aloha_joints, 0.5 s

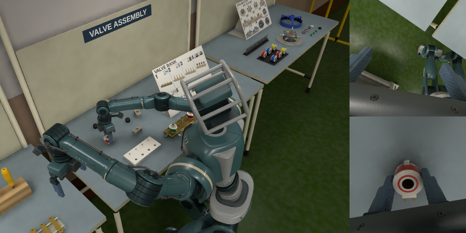R joints 83 2 -82 37 80 -90 155, 615 -63 849, -1 0 -100, -86 51 1, 43. L joints -9 136 19 79 134 -102 6, 395 427 1188, 0 0 -100, 0 -100 0, 110. Torso joints 324. Base. Camera -177 885 2039, 29 -69 -66, -92 -39 0
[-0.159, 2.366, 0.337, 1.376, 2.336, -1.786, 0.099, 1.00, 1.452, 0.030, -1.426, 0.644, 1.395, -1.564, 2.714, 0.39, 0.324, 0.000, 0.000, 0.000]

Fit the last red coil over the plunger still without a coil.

[-0.158, 2.364, 0.336, 1.380, 2.334, -1.784, 0.101, 1.00, 1.484, 0.416, -1.413, 1.294, 1.469, -1.667, 2.526, 0.34, 0.325, 0.000, 0.000, 0.000]
